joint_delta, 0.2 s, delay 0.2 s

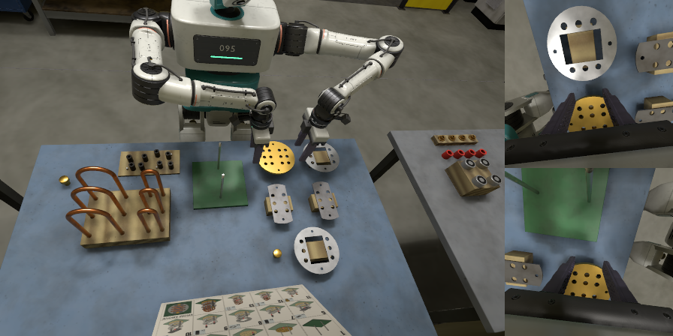R joints 99 -4 -100 93 99 -76 4, 344 109 84, -1 6 -100, -100 -3 1, 61. L joints 118 72 -123 130 95 -78 -33, 338 286 85, 0 -6 -100, 100 4 0, 60. Torso joints 326. Base. Camera 898 -77 872, -52 18 -84, 11 98 15

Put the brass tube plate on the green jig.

R468483471489464525509500 L448478484497449550524500 B500500500
